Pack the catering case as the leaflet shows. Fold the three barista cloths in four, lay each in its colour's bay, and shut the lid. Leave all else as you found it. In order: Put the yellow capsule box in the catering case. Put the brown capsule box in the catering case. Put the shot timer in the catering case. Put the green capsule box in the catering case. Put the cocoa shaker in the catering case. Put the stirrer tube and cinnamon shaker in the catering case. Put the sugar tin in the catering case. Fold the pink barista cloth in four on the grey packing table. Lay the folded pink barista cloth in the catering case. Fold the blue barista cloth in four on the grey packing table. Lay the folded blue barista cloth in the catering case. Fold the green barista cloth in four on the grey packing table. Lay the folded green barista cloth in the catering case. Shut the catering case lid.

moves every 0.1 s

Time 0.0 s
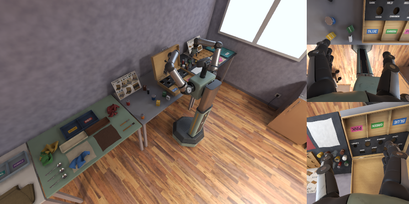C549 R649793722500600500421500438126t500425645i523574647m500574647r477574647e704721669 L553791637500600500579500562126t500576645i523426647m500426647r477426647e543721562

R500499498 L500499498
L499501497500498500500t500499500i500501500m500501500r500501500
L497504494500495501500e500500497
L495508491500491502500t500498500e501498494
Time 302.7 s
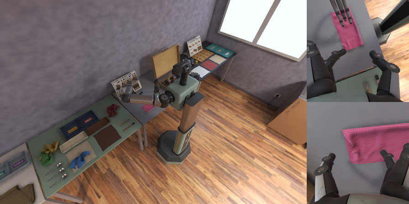C549 R511886596499600499427499432116t500432645i523603629m500565647r477602629e572777619 L462843552548586515531500405059t500539645i523399631m500462647r477399631e439743473

R503504501500500501500t500506499m500495499
R503504501t500507499m500496499
R503504501499500501500t500510500m500493500
R502503501t500509500m500491500
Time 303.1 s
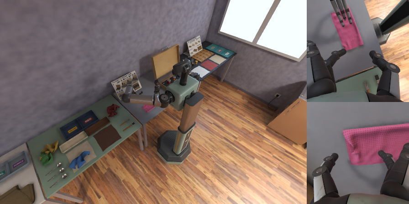C549 R512888597498600498427497432101t500440645i523603629m500559647r477602629e573778619 L462843552548586515531500405059t500539645i523399631m500462647r477399631e439743473

R502503502499501501500t500508500m500489500
R502504501t500507500m500489500
R502504501500500501500t500506500m500489500
R501503501t500506500m500495500
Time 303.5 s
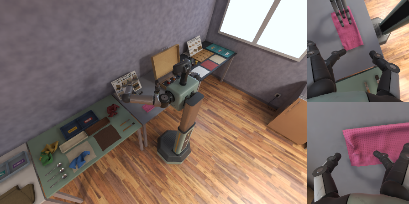C549 R512890597497600498426496432082t500447645i523603629m500546647r477602629e574779619 L462843552548586515531500405059t500539645i523399631m500462647r477399631e439743473

R502503501499500501500t500507500m500495500
R502503500t500508500m500494500
R503503501499500501500t500509500m500491500
R503503501t500509500m500489500
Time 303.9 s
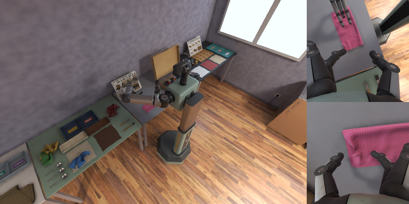C549 R513891598496600496427495432067t500455645i523603629m500539647r477602629e575780619 L462843552548586515531500405059t500539645i523399631m500462647r477399631e439743473

R503504501t500508500m500488500
R502504501500500501500t500508500m500490500
R501505501t500509500m500495500
R501506501499500501500t500511500m500495500
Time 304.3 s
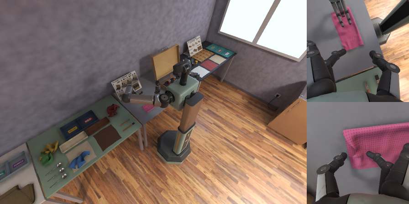C549 R513894598495600496427494432048t500464645i523603629m500529647r477602629e576781619 L462843552548586515531500405059t500539645i523399631m500462647r477399631e439743473

R501507499t500502500
R502507500t500508498i500497503m500485496r500498502
R502505500t500502500i500499500m500498500r500501500
R501503500t500505500
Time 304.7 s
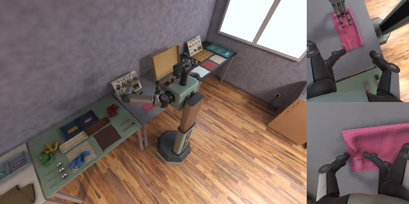C549 R513896599495600495427493432034t500470644i523601630m500521645r477602629e576783619 L462843552548586515531500405059t500539645i523399631m500462647r477399631e439743473

Rt500506499i500499500m500496499r500499501
R501502499t500512497i500499501m500483494r500494505
Rt500515496i500496503m500478492
Rt500500501i500503498m500508502r500501499
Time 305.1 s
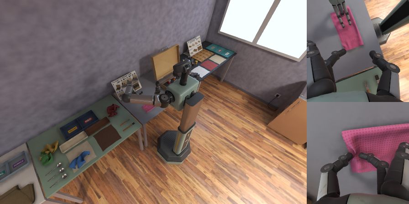C549 R513897598495600495427493432010t500480642i523596635m500507640r477598633e576783618 L462843552548586515531499405059t500539645i523399631m500462647r477399631e439743473

Rt500495503i500505496
Rt500491504i500506494
Rt500491503
Rt500491503i500502498
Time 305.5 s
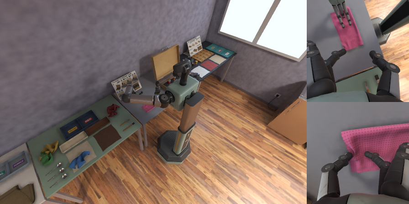C549 R512896598495600495427493432031t500476644i523599632m500525646r477602630e576783618 L462843552548586515531500405059t500539645i523399631m500462647r477399631e439743473

Rt500496502m500499501
R502501501t500501500i500503497m500496499
R502501500t500507498i500500499m500488497r500496503
R501501499t500515495i500497502m500477492r500494505
Rt500520493i500496504m500472488r500494505
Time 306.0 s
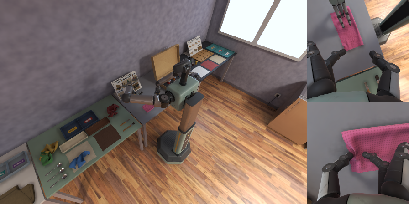C549 R513897598495600495427493432017t500481643i523597634m500515644r477599632e576783618 L462843552548586515531499405059t500539645i523399631m500462647r477399631e439743473

R499500498t500519493i500496503m500477489r500494505
R499499498t500515495i500496503m500485493r500494505
R499498498t500512496i500496503m500486495r500493505
Rt500513495i500495503m500485494r500493504e495497499
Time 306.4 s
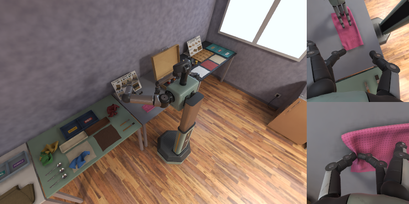C549 R512897597495600495427493432000t500489642i523592638m500506641r477592637e575784618 L462843552548586515531500405059t500539645i523399631m500462647r477399631e439743473

R500499500t500515494i500497502m500482492r500494504
R500499499t500516493m500481491r500493504
R500499499i500497502m500481490r500493504
R500499498t500517492i500498501m500480490r500495503
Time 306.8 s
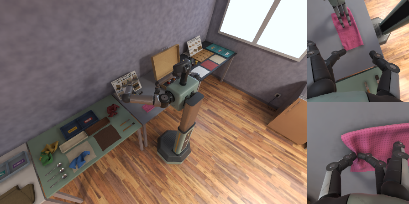C549 R511897597495600495427493432000t500489643i523588640m500506642r477584642e574783618 L462843552548586515531500405059t500539645i523399631m500462647r477399631e439743473

Rr500496502
R501499499i500499500
Ri500498501m500479489
Ri500497502r500499500
Ri500496502r500499500
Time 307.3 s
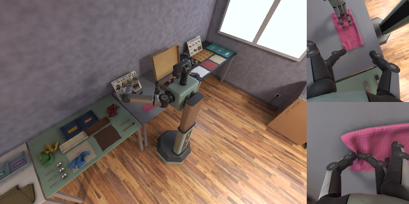C549 R511897597495600495427493432000t500489643i523585642m500506642r477580644e574783617 L462843552548586515531500405059t500539645i523399631m500462647r477399631e439743473

Rr500498500
Ri500499500r500498501
Ri500498501
R501499499i500498501
R501497499i500497501
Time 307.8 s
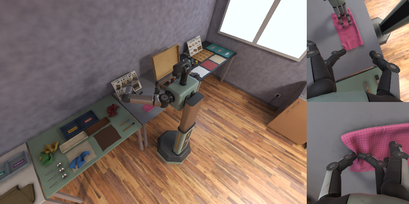C549 R511896597495600495427493432000t500489643i523581644m500506642r477578645e574783617 L462843552548586515531500405059t500539645i523399631m500462647r477399631e439743473

R500493498501500499500
R499489499
R499486498501500499500i500499500
R499485498502500499500
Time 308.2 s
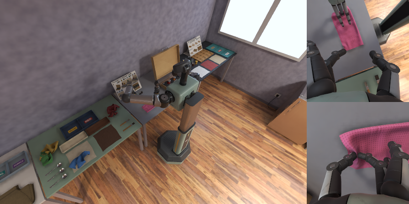C549 R510892596497600497427495432000t500489643i523578645m500506642r477578645e573781618 L462843552548586515531500405059t500539645i523399631m500462647r477399631e439743473

R499486497502500498500
R500486496501500498500
R500486497501500498500
R500487498
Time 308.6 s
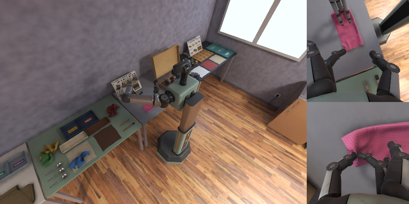C549 R510886595499600499426499432000t500489643i523578645m500506642r477578645e571778618 L462843552548586515531500405059t500539645i523399631m500462647r477399631e439743473

R500490498501500499500
R501493499
R501495499
hold
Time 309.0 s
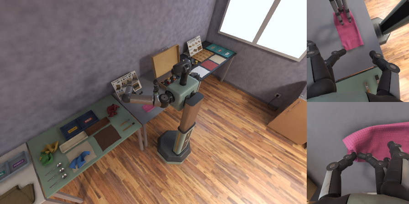C549 R509883594500600500426500432000t500489643i523578645m500506642r477578645e570776618 L462843552548586515531500405059t500539645i523399631m500462647r477399631e439743473

hold
R501499500
hold
hold
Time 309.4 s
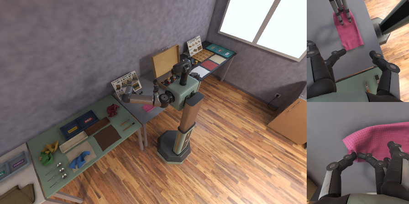C549 R509883595500600500426500432000t500489643i523578645m500506642r477578645e570776618 L462843552548586515531500405059t500539645i523399631m500462647r477399631e439743473

hold
R502502501
R504506502
R506510503
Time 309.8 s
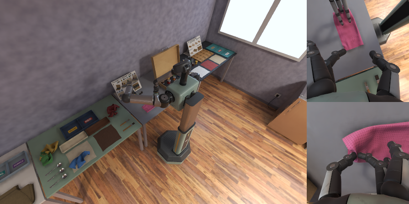C549 R510885595500600500426500432000t500489643i523578645m500506642r477578645e570777618 L462843552548586515531500405059t500539645i523399631m500462647r477399631e439743473

R507512504
R508514504
R508514504
R507513505
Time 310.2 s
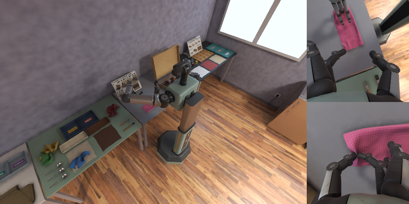C549 R513892597500600500426500432000t500489643i523578645m500506642r477578645e572780618 L462843552548586515531500405059t500539645i523399631m500462647r477399631e439743473

R506511504
R505508503
R503505502
R502502501
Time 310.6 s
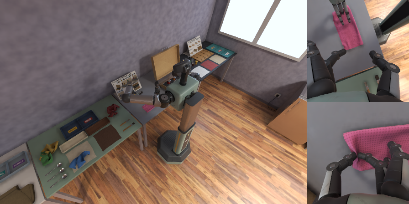C549 R514895599500600500426500432000t500489643i523578645m500506642r477578645e573782617 L462843552548586515531500405059t500539645i523399631m500462647r477399631e439743473

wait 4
Rt500516493i500502499m500481491r500502499
Rt500508497i500510495m500491497r500512494
Rt500496501i500518490m500506503r500519488
Rt500492501i500518489m500511503r500517490
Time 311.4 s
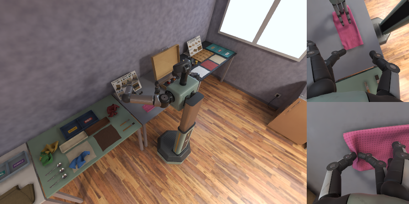C549 R514895599500600500426500432002t500488644i523590639m500508644r477590639e573782617 L462843552548586515531500405059t500539645i523399631m500462647r477399631e439743473

Rt500491501i500513491m500513504r500513491
Ri500510492m500509502r500510492
Rt500497500m500503501
Rt500499500
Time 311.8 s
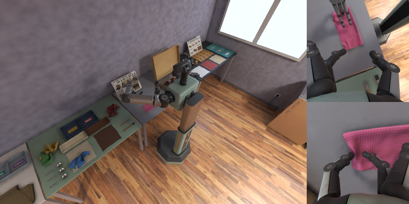C549 R514895599500600500426500432020t500481645i523602630m500518647r477600631e573782617 L462843552548586515531500405059t500539645i523399631m500462647r477399631e439743473

Rt500497500m500503500r500503497
Rt500496500
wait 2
Rt500497500m500503500
Rt500497500m500503500
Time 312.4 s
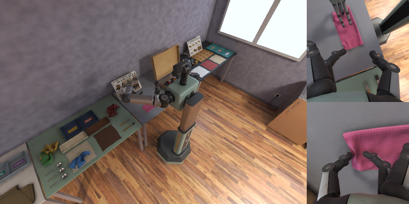C549 R514895599500600500426500432027t500477645i523602629m500521647r477600631e573782617 L462843552548586515531500405059t500539645i523399631m500462647r477399631e439743473

hold
hold
Rt500498500m500502500
hold
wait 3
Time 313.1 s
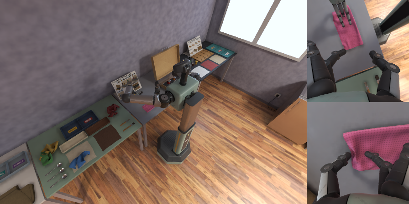C549 R514895599500600500426500432034t500474645i523602629m500525647r477600631e573782617 L462843552548586515531500405059t500539645i523399631m500462647r477399631e439743473

R501492500t500497500m500502500e497494502 L505502502
R502485501t500498500e498489504 L509505504
R502479502t500495500m500505500 L515508507
R503476501t500499500m500501500 L519510510
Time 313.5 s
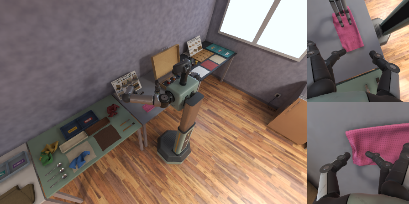C549 R514888599500600500426500432040t500471645i523602629m500528647r477600631e574778619 L466846554548586515531499405059t500539645i523399631m500462647r477399631e439745475

R505478502500495502500t500496500m500504500 L521511510
R507483503500489504500t500499500m500501500 L519510510t500499500m500501500
R509489505501486505500t500495500m500504500 L519511510500499501500
R511493506501485506500t500499500m500501500 L519511512500497501500t500498500i500498498m500502500r500498498
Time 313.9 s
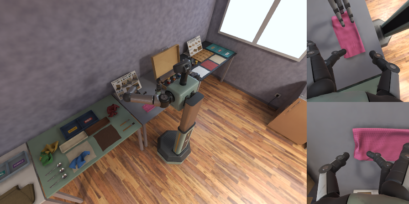C549 R517882601494600500439496421045t500468645i523602629m500530647r477600631e580773624 L474851559547587515532499405058t500539645i523399631m500463647r477399631e439749481

R512494507500485506500t500496500m500504500 L519512512499496502500t500497500m500505500r500499499e503507517
R512493507500485506500t500499500m500501500e522491510 L520511512499496502500t500499500m500501500r500498498e504506517
R511494507500484506500t500495500m500504500 L520511511499495502500t500497500m500504500r500498498
R509493508501484506500t500499500m500501500 L519511510500495502500t500493499i500500499m500510498r500501500
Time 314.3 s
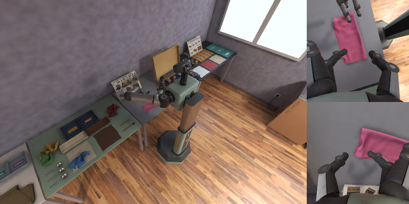C549 R521879604485599498460492409050t500466645i523602629m500533647r477600631e590769629 L482857565544588517539498408053t500537645i523400632m500466647r477400632e440752487

R511496506500485505500t500495500m500504500 L519513508500496502500t500499500i500497497m500501500r500497498
R510494506500485506500t500499500m500501500 L519511509500495502500t500496499i500498498m500506499r500498498
R511495507500485506500t500495500m500505500 L519511509499495502500t500500501i500496496m500497501
R511495508500485506500t500499500m500501500 L519510510499495502500t500499500i500496496m500499500r500496496
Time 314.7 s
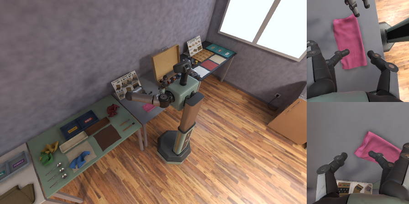C549 R525877607478597493483489402056t500463645i523602629m500536647r477600631e600767631 L490862569540590519545498411046t500534645i523402633m500470646r477401633e442757493

R511494507500484506500t500496500m500504500 L519510511499495502500i500498498e507508518
R511494507501484506500t500499500m500501500 L517510511500495502500t500499500i500495496m500501500r500496496e508507519
R511494506501485506500t500496500m500504500 L517510512500496502500t500498500m500504500
R510494507500485506500t500498500m500501500 L518510512499496501500t500494499i500497497m500510498r500498498
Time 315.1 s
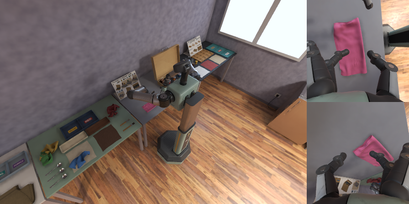C549 R529875611471595488507490401060t500460645i523602629m500538647r477601631e610763633 L498867575536591520551499414044t500533645i523400631m500471646r477402633e445761500

R511494506500485506500t500496500m500504500 L518512511499495501500t500497500i500497497m500501500r500496496
R510492506500485506500t500498500m500501500 L518512510499495502500t500495499i500499499m500506499r500496497
R511493506500484506500t500496500m500504500 L518511509500495502500t500499500m500497501r500498498
R510494506500484506500t500498500m500501500 L517511509500495502500i500496496m500499501r500496496
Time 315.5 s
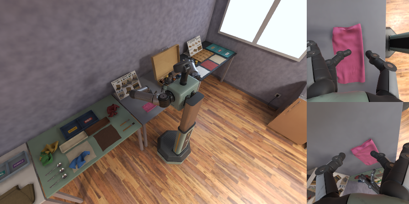C549 R534872614466592480532491406066t500458645i523602629m500541647r477601631e618761633 L505872580533592522558499418036t500529644i523401633m500475646r477400632e450766507

R510494506501485506500t500497500m500503500 L518511509499496502500m500501500
R510494506501485506500 L519511510499496502500t500496500i500498498m500507499r500499500e514509520
R511494506500485506500t500497500m500503500e508493500 L518511511500495502500t500498500i500496497m500501500r500498499
R510494506500485506500t500499500m500502500 L517511511500495502500t500497500m500504499r500499500e515515514
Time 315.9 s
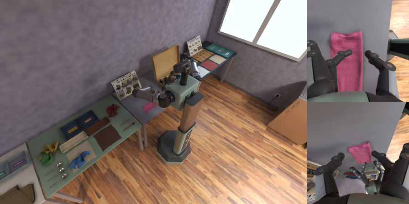C549 R538870617463589473553496415070t500455645i523602629m500543647r477601631e624759633 L513878586529593522563499422032t500527644i523401632m500478646r477398629e455771515

R507494506500487505500t500497500m500503500 L515510510499496502500t500492498i500499499m500511497r500505504e514516512
R507496504500489504500t500498500m500502500 L513509507499497501500t500499501i500498498m500499501r500500499e512516509
R505496502501492503500 L509505505500498501500t500498500i500500499m500501500r500500499e509514504
R503497501501495502500 L506504502500498501500t500502501i500498498m500493502r500496497e507511501
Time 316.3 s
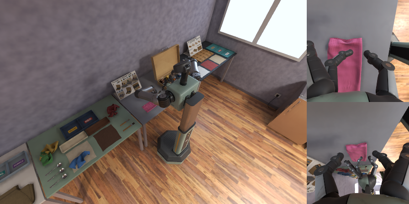C549 R541868619463587468565500424074t500454645i523602629m500545647r477601631e626757633 L518881589526594522566499425027t500524644i523399630m500480646r477399630e460778519

R501498499500497501500
hold
hold
L500499499
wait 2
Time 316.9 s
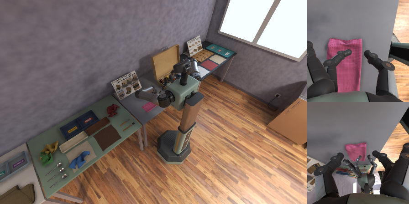C549 R541868619463587467567500426074t500454645i523602629m500545647r477601631e626757633 L518882589526594522567499426031t500525644i523397629m500477646r477397629e461779519

R499499498 L499499498
hold
R499499498 L499499498
hold
hold
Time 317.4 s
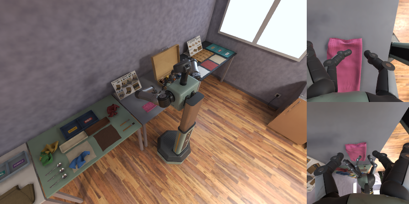C549 R540868619463587467567500426074t500454645i523602629m500545647r477601631e626757633 L518882589526594522567499426031t500525644i523397629m500477646r477397629e461779519

hold
L501502499501500501500
L502504499502500501500t500499500m500501500
L504508498503500502500t500498500i500501501m500503499
L505511497503500503500t500494498i500504504m500510497r500503502
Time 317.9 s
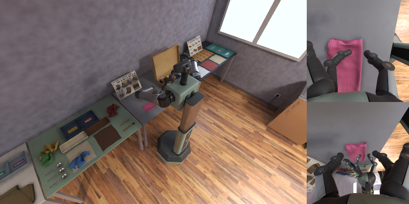C549 R540868619463587467567500426074t500454645i523602629m500545647r477601631e626757633 L519884589524594525567502426030t500525644i523398629m500477646r477397629e462780518

L505512497504500503500t500498500i500499500m500502500r500501500
L504511498504500503500t500496499i500501501m500505499r500501500
L504510497504500503500t500502501i500499499m500497502r500497497
L504510497504500503500t500501501i500499499m500500501
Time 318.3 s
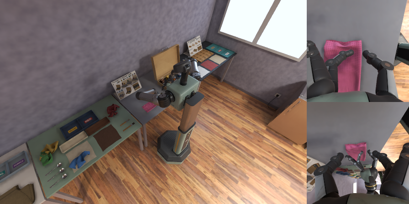C549 R540868619463587467567500426074t500454645i523602629m500545647r477601631e626757633 L521889589520594530567509426021t500521644i523400631m500482645r477402634e463784518

L502511497503500503500t500496500i500499499m500506499r500497497
L502511498t500500501i500498498m500499501r500495496
L501509500t500498500m500503500
L500507501501500500500t500501501i500496497m500496501r500496496e504503503
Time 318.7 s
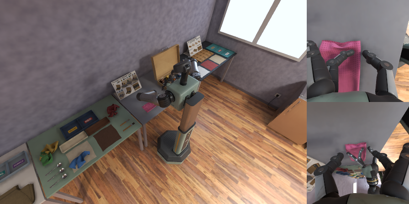C549 R540868619463587467567500426074t500454645i523602629m500545647r477601631e626757633 L521894589517593532566513426020t500521645i523400632m500483646r477401632e465788518

L500506500r500496497e503502503
L500504499i500497497
L500502499i500499499
hold
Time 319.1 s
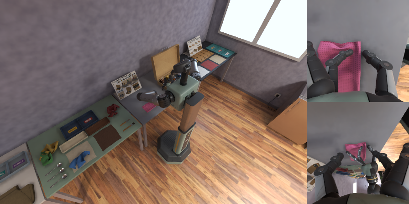C549 R540868619463587467567500426074t500454645i523602629m500545647r477601631e626757633 L522896589517593532566513426022t500520645i523397629m500481647r477398630e466788518

hold
L499502500t500499500m500502500
L498502501t500498500m500504499r500501501
L497502501t500491497i500504504m500514495r500504504
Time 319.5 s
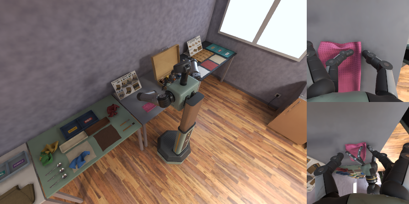C549 R540868619463587467567500426074t500454645i523602629m500545647r477601631e626757633 L521896590518593532566513426019t500520645i523397629m500483646r477398629e466788518

L497502501t500487496i500506505m500518493r500506505
L497501501t500483493i500506505m500524489r500506505
L498500501t500486495i500506505m500517492r500506505
L498499501t500490496i500506505m500512495r500506505
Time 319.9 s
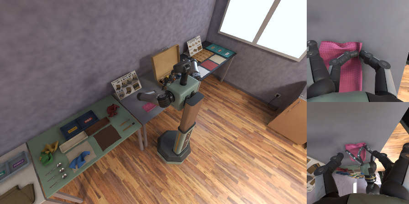C549 R540868619463587467567500426074t500454645i523602629m500545647r477601631e626757633 L520897591517593532566513426000t500512642i523404635m500494642r477404635e466788518

L498499500t500493498i500506505m500508498r500507505
L497499500t500495499i500507505m500505499r500507505
L497499501
Lt500493498m500506498r500504502
